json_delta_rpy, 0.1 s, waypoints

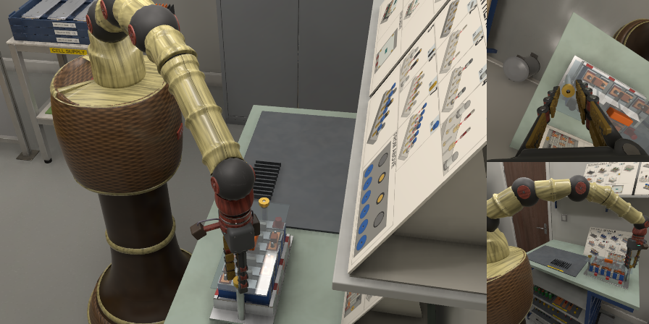R 507 -655 146, -1 0 -100, -46 89 0, 34. Base. Camera 707 -1544 1136, -16 79 -59, 99 16 -4

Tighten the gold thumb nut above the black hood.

{"arm": {"position": {"x": 0.3, "y": 0.7, "z": -0.4}, "rotation": {"roll": 0.2, "pitch": 0.0, "yaw": 39.0}, "grip": 0.27}, "base": {"forward": 0.1, "left": -0.8, "turn_left": 0.0}}
